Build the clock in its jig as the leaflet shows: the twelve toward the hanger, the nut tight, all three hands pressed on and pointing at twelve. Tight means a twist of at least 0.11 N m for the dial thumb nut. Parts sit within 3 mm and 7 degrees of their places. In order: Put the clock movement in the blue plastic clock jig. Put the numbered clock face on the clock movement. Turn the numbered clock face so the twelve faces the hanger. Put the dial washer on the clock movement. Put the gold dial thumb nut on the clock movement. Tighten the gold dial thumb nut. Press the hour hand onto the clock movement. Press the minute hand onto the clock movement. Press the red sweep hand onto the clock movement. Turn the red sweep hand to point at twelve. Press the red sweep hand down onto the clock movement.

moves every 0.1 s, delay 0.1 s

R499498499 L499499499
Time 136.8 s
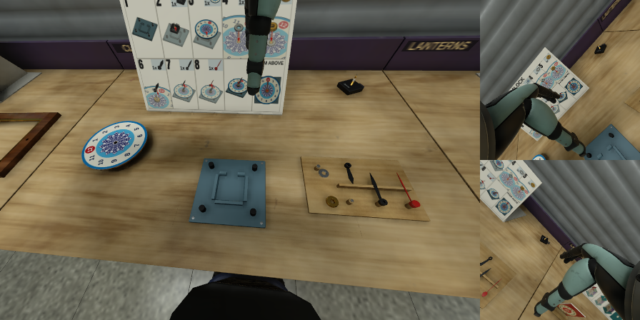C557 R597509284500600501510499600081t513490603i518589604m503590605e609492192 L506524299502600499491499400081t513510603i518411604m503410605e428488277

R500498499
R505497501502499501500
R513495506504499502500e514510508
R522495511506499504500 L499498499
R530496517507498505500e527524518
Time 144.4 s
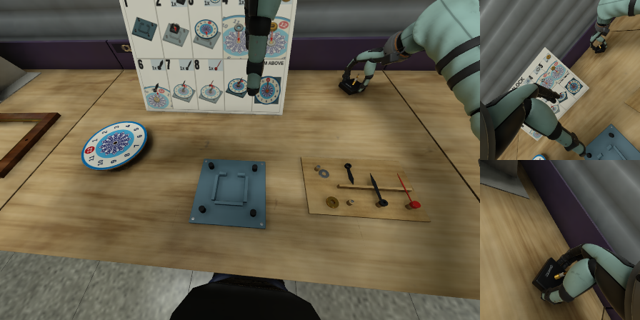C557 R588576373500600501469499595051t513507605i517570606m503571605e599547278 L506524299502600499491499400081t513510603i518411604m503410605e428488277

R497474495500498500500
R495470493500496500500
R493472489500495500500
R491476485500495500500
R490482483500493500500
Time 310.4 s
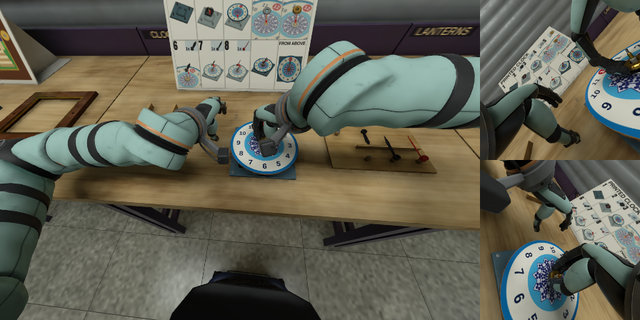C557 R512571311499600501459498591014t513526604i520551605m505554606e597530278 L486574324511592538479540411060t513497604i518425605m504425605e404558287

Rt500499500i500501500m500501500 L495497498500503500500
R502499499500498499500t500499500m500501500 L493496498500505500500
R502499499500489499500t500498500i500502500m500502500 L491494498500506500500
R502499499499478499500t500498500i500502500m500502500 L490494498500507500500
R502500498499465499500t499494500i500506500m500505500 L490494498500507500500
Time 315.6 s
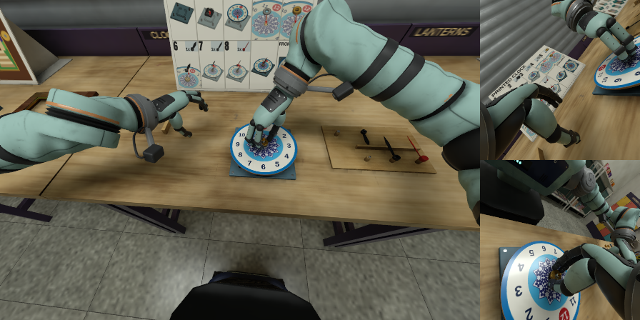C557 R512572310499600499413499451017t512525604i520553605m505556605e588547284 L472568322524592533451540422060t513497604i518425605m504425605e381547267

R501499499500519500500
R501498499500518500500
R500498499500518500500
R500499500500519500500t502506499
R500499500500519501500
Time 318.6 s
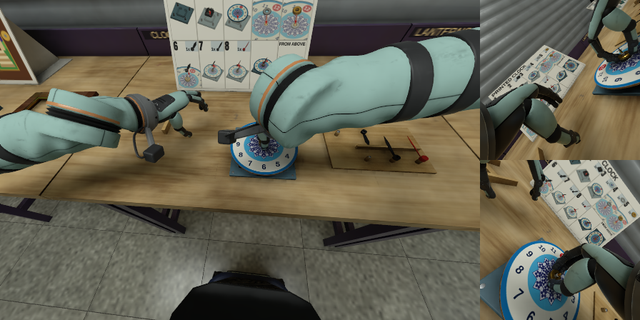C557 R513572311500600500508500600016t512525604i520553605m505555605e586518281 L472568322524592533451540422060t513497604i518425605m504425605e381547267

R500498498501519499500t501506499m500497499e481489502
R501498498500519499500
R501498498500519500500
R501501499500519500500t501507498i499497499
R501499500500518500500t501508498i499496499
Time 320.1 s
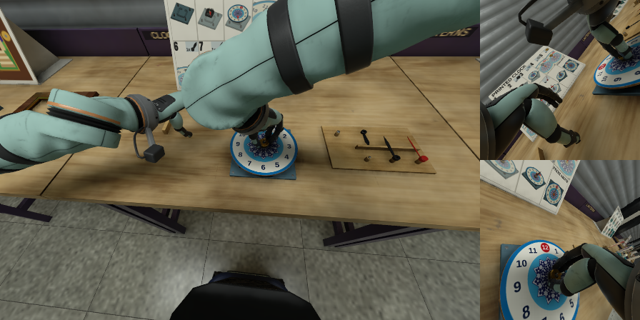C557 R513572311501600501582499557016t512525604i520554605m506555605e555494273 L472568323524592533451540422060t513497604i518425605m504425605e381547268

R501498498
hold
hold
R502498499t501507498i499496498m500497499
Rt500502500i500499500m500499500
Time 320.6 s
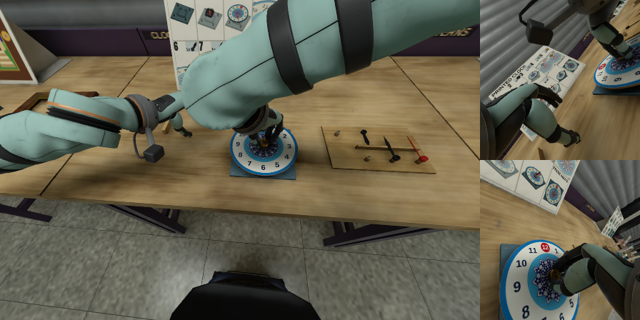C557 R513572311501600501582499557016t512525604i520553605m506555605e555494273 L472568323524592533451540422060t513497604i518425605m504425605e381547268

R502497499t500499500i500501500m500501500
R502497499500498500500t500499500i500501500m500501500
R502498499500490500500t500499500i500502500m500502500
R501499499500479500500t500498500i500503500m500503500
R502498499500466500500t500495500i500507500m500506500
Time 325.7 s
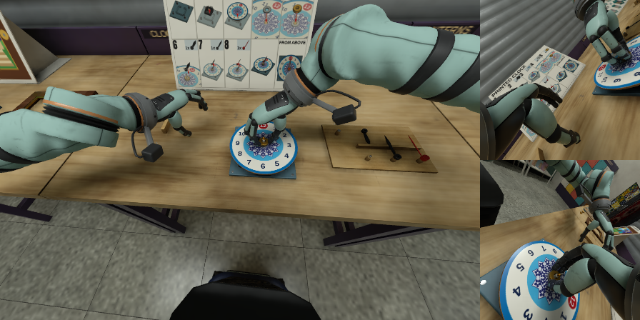C557 R512571310500600500400500506016t512525604i520552605m505555605e599533278 L472568322524592533451540423060t513497604i518425605m504425605e381546267

R501498499501536500500
R500498499501536500500
R500498499501536501500
R500499499500536501500
R500499499500536500500
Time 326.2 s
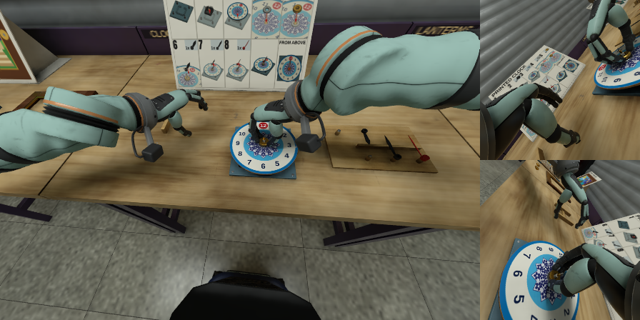C557 R512571311500600501426499568016t512525604i520553605m505555605e601521274 L472568322524592533451540422060t513497604i518425605m504425605e381547267

R500498499500536500500
R500498499500536500500e474477505
R501499499500536500500 Le501498501
R501499499501536500500
R500498498501536500500
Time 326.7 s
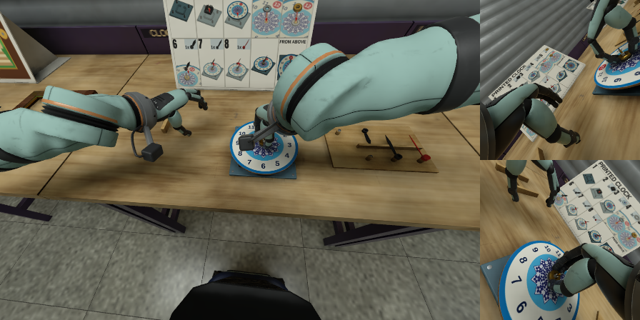C557 R513571311500600500485500599016t512525604i520553605m505554605e590509275 L472568322524591533451540422060t513497604i518425605m504425605e381546267

R500499498500536500500
R501498498500537500500
R501498498500537499500
R501498498500536499500
R501499498500534500500
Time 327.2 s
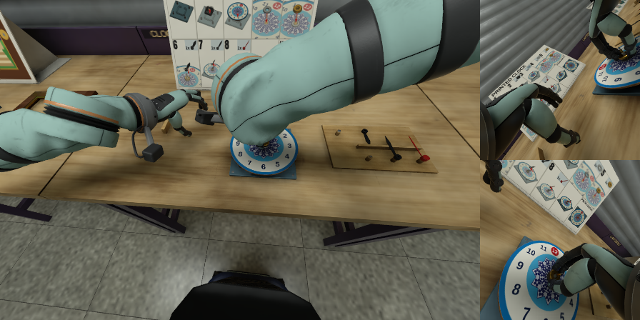C557 R513571311501600501552499586016t512525604i520553605m505555605e569496274 L472568322524592533451540422060t513497604i518425605m504425605e381546267

R501499498500528500500
R501498498500520500500
R501498498500511500500 L501498499
hold
hold
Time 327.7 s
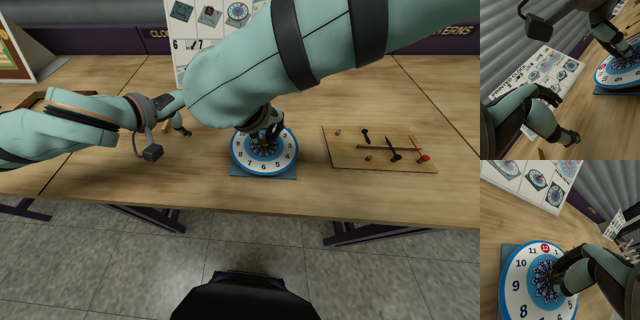C557 R514571310501600500580499559016t513525604i520553605m505554605e555491271 L472568322524592533451540422060t513497604i518425605m504425605e381546267

Rt501506499i499495499
R502499499t500502500i500498500m500499500
Rt500499500i500501500m500501500
R502498499500498500500t500499500i500502500m500502500
R502498499500489500500t500499500i500502500m500503500
R502499499500479501500t500498500i500502500m500503500
R502499499500467501500t500495499i500506499m500505500e538515511
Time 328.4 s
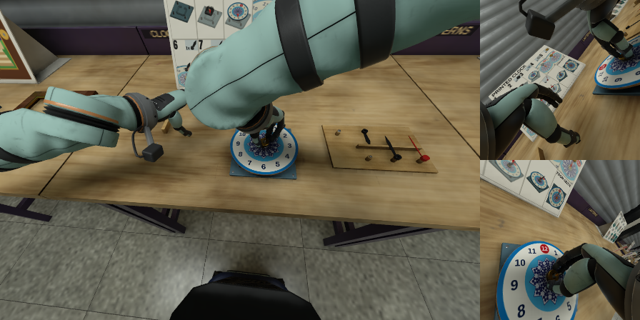C557 R514571310502600500576498565021t513522604i520555606m505556605e557492272 L472568322524591533451540422060t513497604i518425605m504425605e381546267

R501499499500457500500t500495500i500506500
R501499499500453500500t500497500
R501501499500452501500
R500499499500451501500m500500501
R501498499500452501500
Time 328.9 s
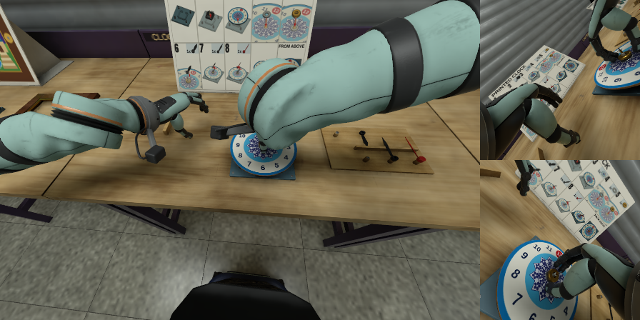C557 R513573312501600501509499600031t513518604i520561606m505561605e581504277 L472569323524592533451540423060t513497604i518425605m504425605e381547268

R501498499500452501500
R501498499500451501500
R500498499500451501500
R500498500500452501500
R500499500499452501500
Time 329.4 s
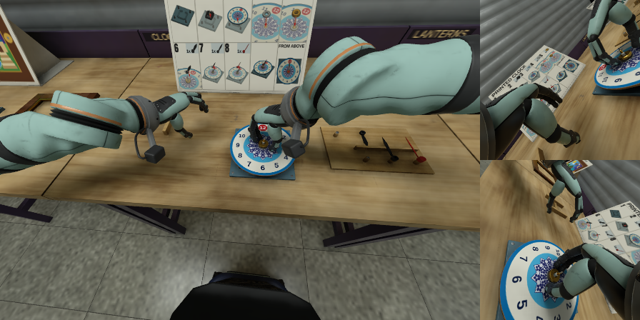C557 R512572311501600501427500568031t513518604i520561606m505561606e601521274 L472569323524592533451540423060t513497604i518425605m504425605e381547268

R500499500499452501500
R500498500499452501500
R500498499499451501500
R500499498499451501500
R500499499500454501500
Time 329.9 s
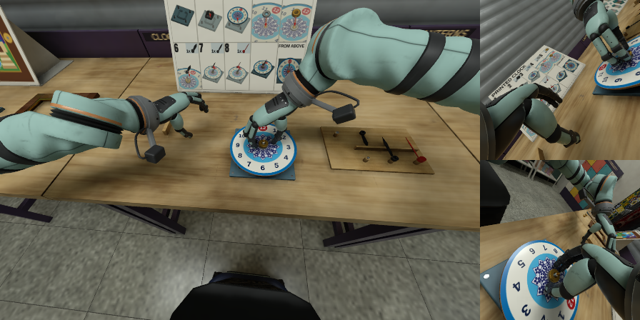C557 R512572310500600500401500484031t513518604i520561606m505561606e597534279 L472569323524592533451540422060t513497604i518425605m504425605e381547268

R500498499500462500500
R500498499500472500500
R499498499500485500500
hold
hold
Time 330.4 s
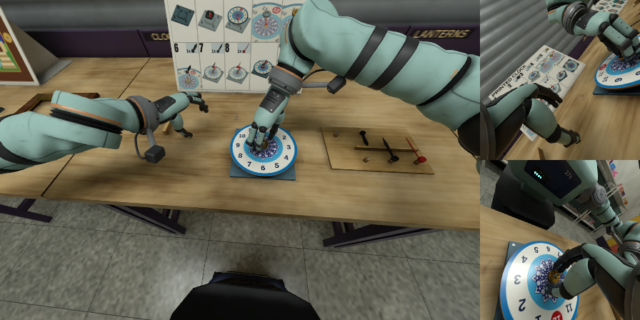C557 R512572310499600500428499430031t513518604i520561606m505561606e585538285 L472569323524592533451540422060t513497604i518425605m504425605e381546267

hold
R501499498500502500500
R501500498500503500500
hold
R501499499500501500500
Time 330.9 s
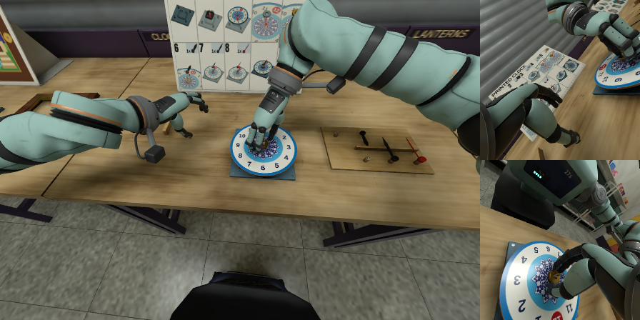C557 R512573310499600500427499432031t513518604i520561606m505561606e585538285 L472569323524592533451540422060t513497604i518425605m504425605e381546268

hold
hold
Rt500505500i500494499m500494499
hold
Ri500494500m500495500
Rt500504500i500496500m500496500
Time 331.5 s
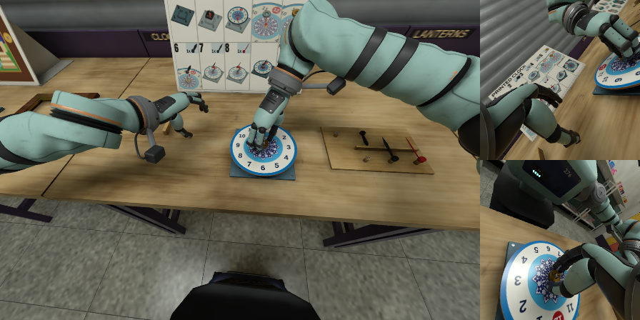C557 R512573310499600499427499432022t513522604i520556605m505556605e586538285 L472569323524592533451540422060t513497604i518425605m504425605e381546268

Ri500496500m500501500
Rt500504500i500495500
Rt499500500i499500500m500499500
Rt500504499i499498499m500496499
Rt501506498i499497499m500495499
Rt501505499m500497499
Rt501505499m500497499
Rt500505499
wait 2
R501498499500509500500
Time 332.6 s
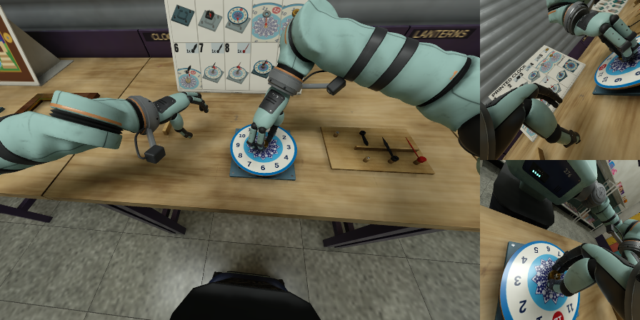C557 R512573310499600499427499432017t513524604i520553605m505555605e586538285 L472569323524592533451540422060t513497604i518425605m504425605e381547268

R501499498500520500500
R501499498500530500500
R501498498500538500500t501507498m500496499e526493487
R500499498500542500500t502508498i499497499
R500499499501543500500i499496499
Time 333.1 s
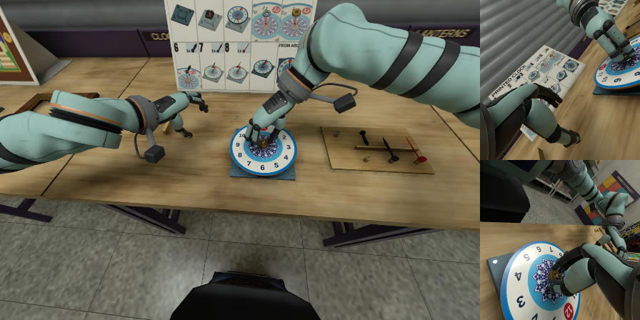C557 R512573310500600499403500477017t512525604i520553605m505555605e595536281 L472569323524592533451540422060t513497604i518425605m504425605e381546267

R500498499501543501500m500495498
R501498498500543501500
R501498498500543500500
R500498498501543500500
R499498498501543500500
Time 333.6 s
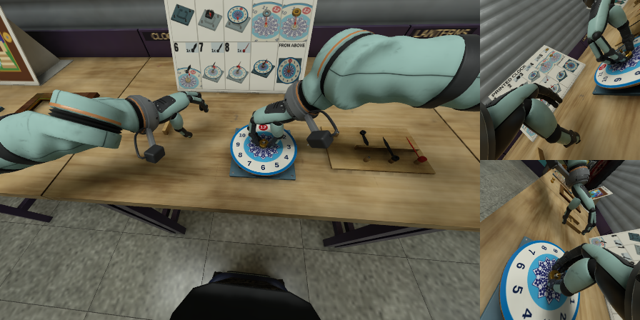C557 R512572311500600500416500555016t513525604i520553606m505555605e602524274 L472569323524592533451540422060t513497604i518425605m504425605e381546268

R499498498500543500500
R500499499501543500500
R500499499501543500500
R500499498501543500500e460471505
R500499498501543499500
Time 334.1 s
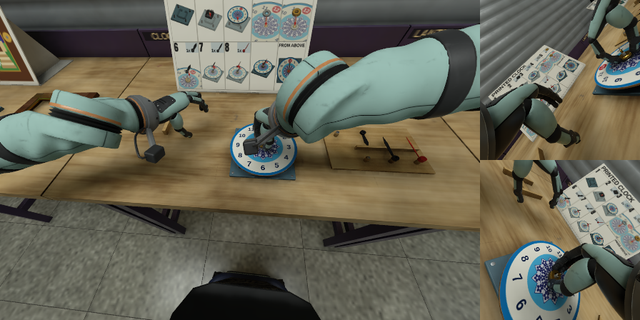C557 R512573311499600500482500598016t512525604i520553606m505555605e591511276 L472569323524592533451540422060t513497604i518425605m504425605e381546267

R501498499500543499500
R501498499500543499500
R501498498500543499500
R501498498500542499500
R500498498501534499500
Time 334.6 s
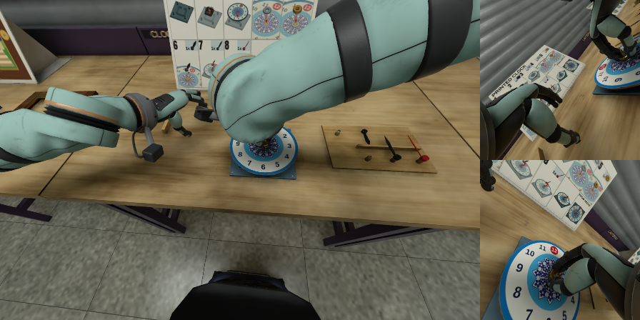C557 R513572311500600500558500581016t513525604i520553606m505555605e566495274 L472568322524592533451540422060t513497604i518425605m504425605e381546267

R500498498501524499500
R501498498500513499500
R501498498500505499500
hold
hold
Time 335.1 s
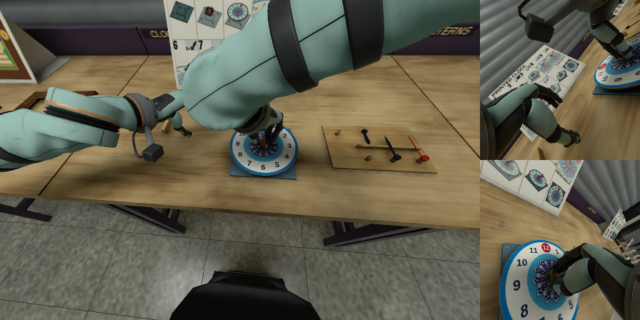C557 R513571310501600501580499560016t513525604i520553606m505555605e554491271 L472568322524592533451540422060t513497604i518425605m504425605e381546267

Rt500503499i500497499m500498499
R502498498t500501500i500499500m500499500
R503498499t500499500i500501500m500501500
R503498499500498500500t500499500i499502500m500502500
R502499499500490500500t500498500i499503500m500503500
R501499499500480500500t500498500i500503500m500503500
R502499499500467500500t500495500i500506500m500504500
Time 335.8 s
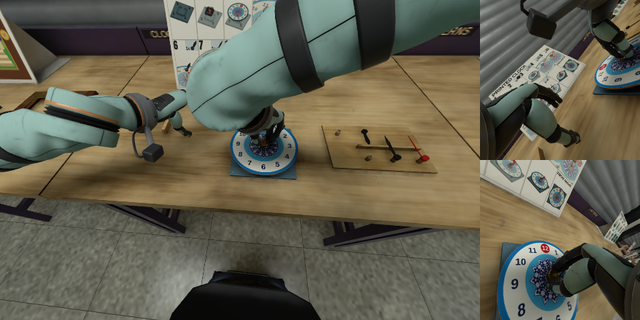C557 R514571310501600501576499565021t513523604i520556606m505557605e556491271 L472568322524591533451540422060t513497604i518425605m504425605e381546267

R502499499499457501500e550522511
R501499499499454501500
R501499499500453501500i500501499m500501500
R501499499500452501500
R501499499500452500500
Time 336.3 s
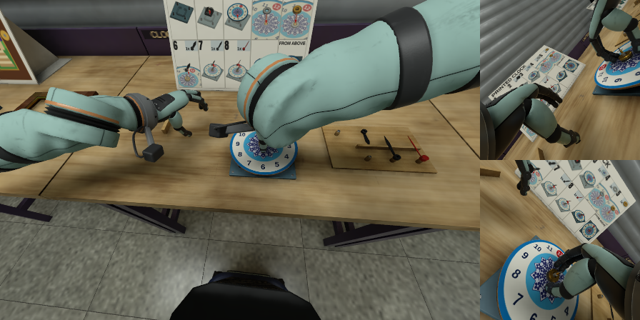C557 R513572311501600500510500600030t513518604i520562606m505561605e580502275 L472568322524592533451540422060t513497604i518425605m504425605e381546267

R501499499500453500500
R501498499500453501500
R501498500500452501500
R501499499499452501500
R500499499499453501500
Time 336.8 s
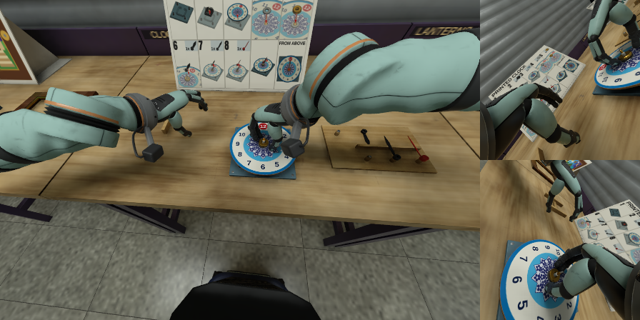C557 R512572310501600501428500569031t513518604i520562605m505561605e600519273 L472568322524592533451540422060t513497604i518425605m504425605e381546267

R500499500499453501500
R500499500499452501500
R500499499499452501500
R499499499499452501500
R499498498499454500500
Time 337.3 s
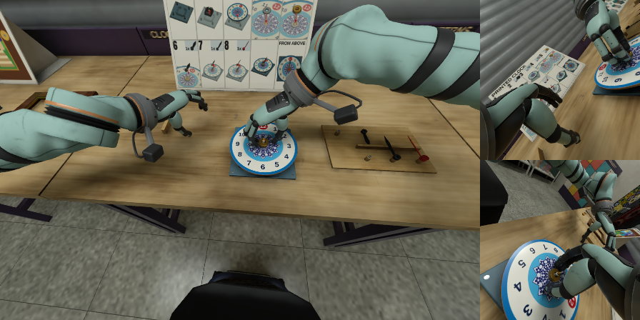C557 R512572310500600501401500487031t513518604i520562605m505561605e598533278 L472568322524592533451540422060t513497604i518425605m504425605e381546267

R499498498499462500500
R499498498499473500500
R500499498499486500500
R501499499500495500500
hold
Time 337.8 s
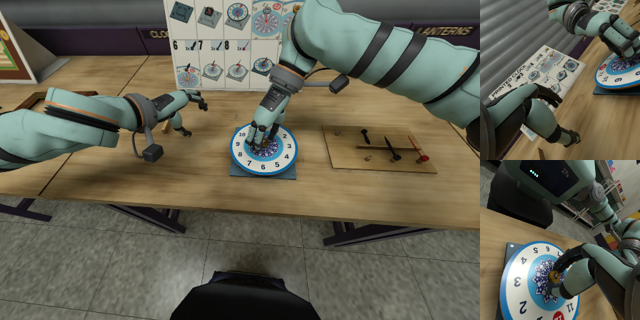C557 R512572309499600499426499433031t513518604i520562605m505561605e586537285 L472568322524592533451540422060t513497604i518425605m504425605e381546267

hold
Rt499503500i500499500m500497500
Rt499505500i500496500m500495500
Rm500495500
Rt500504500i500496500m500495500
Rt500504500i500497500m500495500
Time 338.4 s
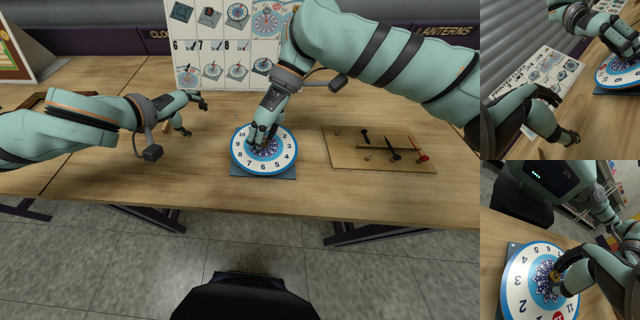C557 R512572309499600499427499432025t512521604i520559605m505557605e586537285 L472568322524592533451540422060t513497604i518425605m504425605e381546267

Ri500497500m500500499
Rt500499500i500497500m500501499
Ri500497501
Ri500497500
Ri500495500
Rt500503499i500498499
R500498499500502500500t501506499i500498499m500498500
R501498499500509500500t501505499m500499500e505497497
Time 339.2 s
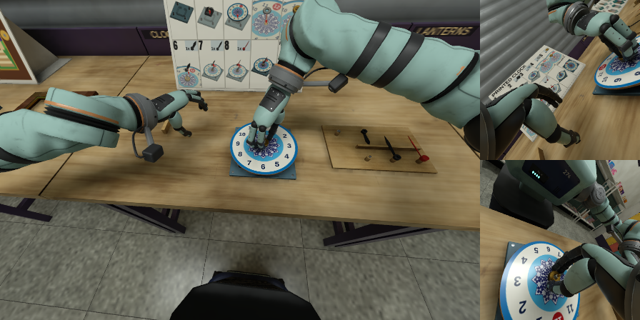C557 R512572309499600499427499432019t512522604i520552606m505556605e586537285 L472568322524592533451540422060t513497604i518425605m504425605e381546267

R501499498500518500500m500499500
R501498497500530500500m500498499
R501498498500539500500t501505499i499497499
R501498498500542500500t501506499m500497499
R500499498501542500500i499497499
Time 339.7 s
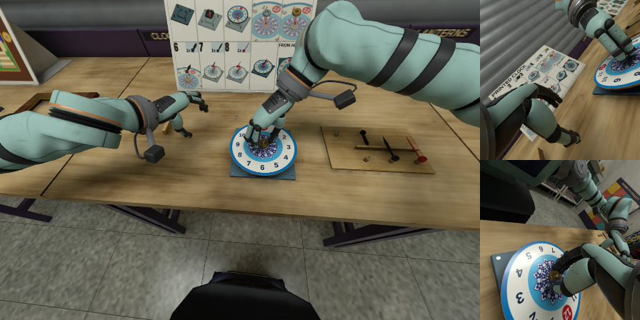C557 R512572310500600499405500469017t512524604i520552605m506556605e595535281 L472569323524592533451540423060t513497604i518425605m504425605e381546267

R500499499501543501500t501507498i499497499m500496498
R500498500501543501500t501507498i499496499e509474488
R500498499500543501500
R500498499500543500500
R500498500500542500500m499495499
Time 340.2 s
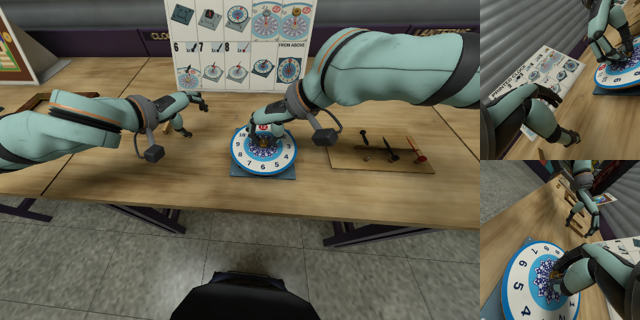C557 R512572311500600500412500548016t513526604i520552605m506556604e602523274 L472569323524591533451540423060t513497604i518425605m504425605e381546268

R500498500501542500500
R501498499501543500500
R502499499501544500500
R501499499500543500500
R501499499500543500500
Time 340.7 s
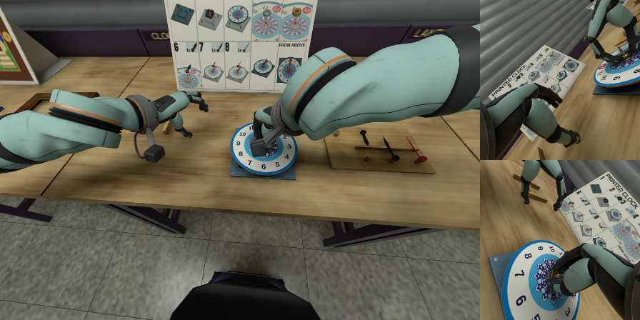C557 R512572311500600501474499596015t513526604i520552605m505556605e591509275 L472569323524592533451540422060t513497604i518425605m504425605e381546268

R502499498500543500500
R501499498500543499500
R501499498500543499500
R501499498500542500500t498506498i500496499
R502499497500534500500
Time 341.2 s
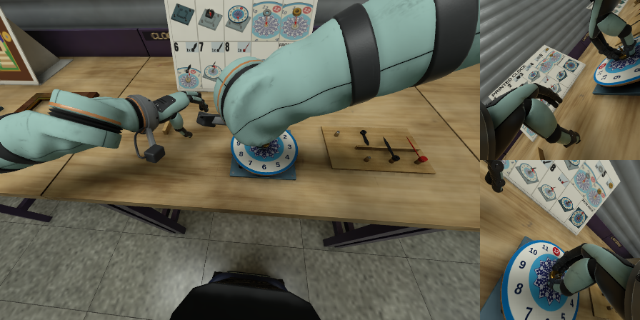C557 R513572311501600501552499586016t514526604i520552605m505555605e566495274 L472569323524592533451540422060t513497604i518425605m504425605e381546268

R502499497500524500500
R501499497500513500500
hold
R501499497499501500500
hold
